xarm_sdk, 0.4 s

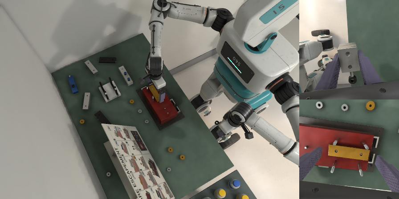R 474 -169 928, 0 0 -100, -3 -100 0, 128. L 315 215 979, 0 -1 -100, 100 7 0, 40. Base. Camera 794 353 2118, -20 -37 -91, -87 50 -1
right.set_servo_cartesian([474.0, -169.0, 928.5, 179.8, 0.1, -1.8])
right.set_gripper_position(850)
left.set_servo_cartesian([314.7, 215.1, 978.5, -179.9, 0.3, 93.9])
left.set_gripper_position(264)
base.move(0.0, 0.0, 0.0)

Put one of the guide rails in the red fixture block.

right.set_servo_cartesian([477.9, -194.3, 990.2, 179.8, -0.1, -1.0])
left.set_servo_cartesian([314.7, 215.1, 979.3, -179.9, 0.3, 93.9])
left.set_gripper_position(0)
